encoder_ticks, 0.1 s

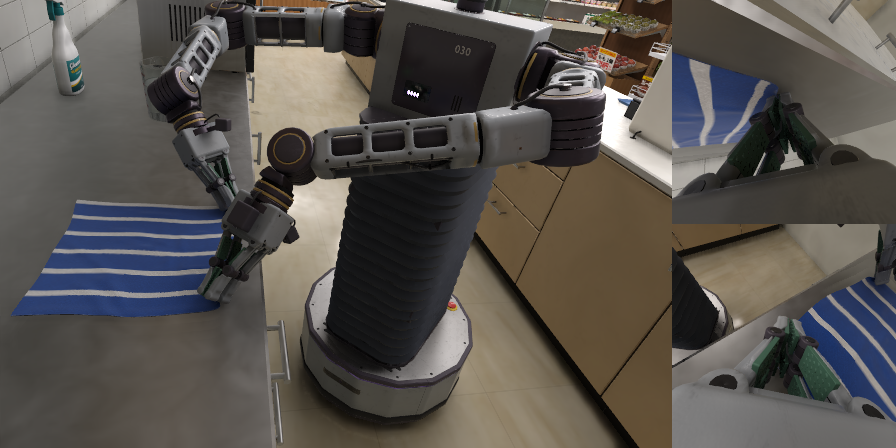R joints 78 64 -88 99 -58 57 -63, 579 -194 880, 6 70 -72, 100 -10 0, 2. L joints 94 13 -108 75 -127 58 -101, 771 -20 880, 69 -1 -72, 2 100 0, 2. Torso joints 265. Camera 1114 353 1346, -73 -41 -55, -56 82 13
2939,2774,1048,3177,1393,2694,1330,2,3112,2194,822,2901,602,2706,896,2,265

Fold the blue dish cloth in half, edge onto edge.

2939,2773,1047,3175,1392,2695,1331,1,3112,2192,822,2898,606,2707,893,1,265
